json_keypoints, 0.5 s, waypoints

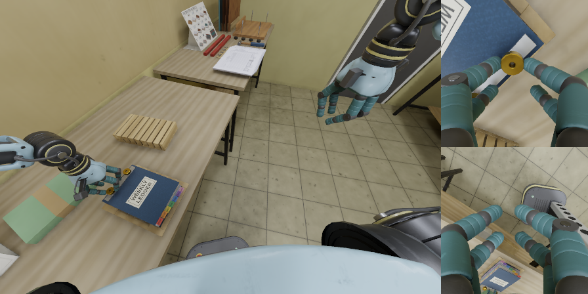R 358 -349 315, 0 0 -100, -99 -17 0, 12, tips 18 -21 131, 19 8 131, -19 8 131, -19 -21 131. L 388 336 77, 0 0 -100, -19 98 0, 21, tips 19 16 130, 19 -21 133, -19 -28 131, -19 28 131. Base. Camera 125 -13 571, 58 -10 -80, -18 -98 0
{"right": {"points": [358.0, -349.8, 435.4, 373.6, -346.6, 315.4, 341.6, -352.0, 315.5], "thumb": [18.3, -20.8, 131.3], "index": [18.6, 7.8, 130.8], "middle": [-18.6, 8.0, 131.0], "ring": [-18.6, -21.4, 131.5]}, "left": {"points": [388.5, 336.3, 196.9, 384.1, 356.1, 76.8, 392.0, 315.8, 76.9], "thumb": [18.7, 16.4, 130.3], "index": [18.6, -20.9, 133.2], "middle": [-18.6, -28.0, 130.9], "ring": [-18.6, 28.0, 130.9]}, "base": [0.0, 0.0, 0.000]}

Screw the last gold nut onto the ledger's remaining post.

{"right": {"points": [357.8, -349.7, 435.5, 373.5, -346.5, 315.5, 341.3, -351.9, 315.6], "index": [18.6, 7.7, 130.8], "middle": [-18.6, 7.9, 131.1], "ring": [-18.6, -21.4, 131.4]}, "left": {"points": [386.3, 323.5, 196.6, 392.5, 334.9, 76.5, 380.6, 311.3, 76.6], "thumb": [18.6, 12.2, 128.9], "index": [18.6, -12.5, 131.2], "middle": [-18.6, -28.1, 130.7], "ring": [-18.6, 28.1, 130.7]}}
